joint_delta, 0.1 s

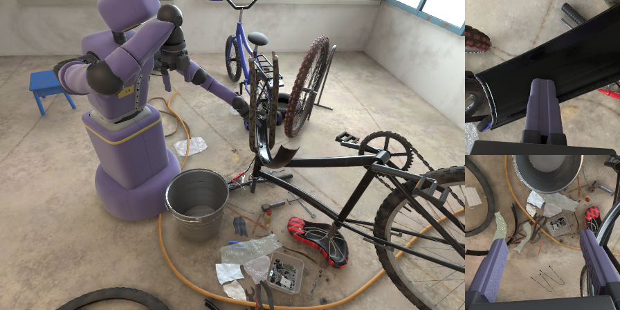R joints 129 10 -66 90 -72 115 -92, 377 19 780, 0 0 -100, 0 100 0, 68. L joints 24 47 -8 59 20 -33 0, 405 497 367, 45 45 -77, 6 -87 -48, 0. Torso joints 5. Camera 941 -456 1158, -43 59 -68, 79 61 3

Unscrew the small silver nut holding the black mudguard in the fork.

R500500500500500500499500 L393512544628479454559500
